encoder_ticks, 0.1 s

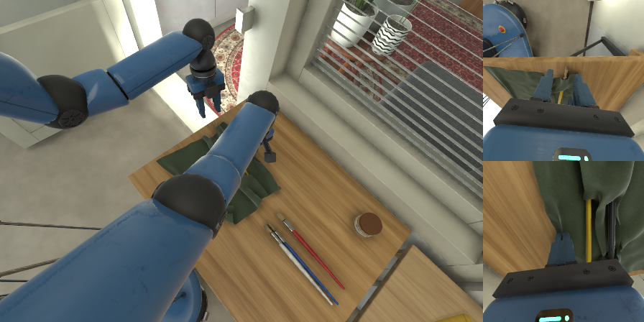R joints -24 39 36 0 -75 -58, 591 9 14, 0 0 -100, -99 14 0, 2. L joints 1 23 73 12 -99 -101, 566 181 67, -4 -20 -98, 98 -19 0, 40. Torso joints 724. Base. Camera 293 -200 679, 35 27 -90, 76 -65 9
1777,2497,2460,2046,1189,1387,2,2062,2309,2881,2183,926,902,40,724,0,0,2048

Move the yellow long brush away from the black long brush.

1778,2486,2499,2049,1159,1386,0,2062,2308,2883,2183,925,902,40,724,0,0,2048
